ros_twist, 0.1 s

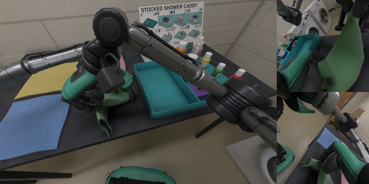R 316 162 136, 0 0 -100, -35 94 0, 1, tips 16 30 124, 21 46 124, 8 46 125, -13 47 122, -27 49 110. L 463 111 19, 2 4 -100, 37 93 5, 72, tips 15 -3 124, 21 -90 125, 4 -90 125, -13 -90 122, -27 -91 108. Base. Head 6 37. Camera 180 9 387, 64 8 -77, 10 -100 -2

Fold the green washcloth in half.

right_twist: {linear: {x: 0.000, y: 0.000, z: 0.000}, angular: {x: 0.00, y: 0.00, z: 0.00}}
right_gripper: {position: 0.000}
right_thumb: {thumb_x: 0.000, thumb_y: 0.000, thumb_z: 0.000}
right_index: {index_x: 0.000, index_y: 0.000, index_z: 0.000}
right_middle: {middle_x: 0.000, middle_y: 0.000, middle_z: 0.000}
right_ring: {ring_x: 0.000, ring_y: 0.000, ring_z: 0.000}
right_little: {little_x: 0.000, little_y: 0.000, little_z: 0.000}
left_twist: {linear: {x: -0.013, y: -0.033, z: 0.000}, angular: {x: 0.00, y: 0.00, z: 0.00}}
left_gripper: {position: 0.054}
left_thumb: {thumb_x: 0.000, thumb_y: -0.040, thumb_z: 0.000}
left_index: {index_x: 0.000, index_y: 0.043, index_z: 0.000}
left_middle: {middle_x: 0.000, middle_y: 0.042, middle_z: 0.000}
left_ring: {ring_x: 0.000, ring_y: 0.043, ring_z: 0.000}
left_little: {little_x: 0.001, little_y: 0.040, little_z: -0.003}
cmd_vel: {linear: {x: 0.000, y: 0.000}, angular: {z: 0.00}}
head: {pan: 0.00, tilt: 0.00}
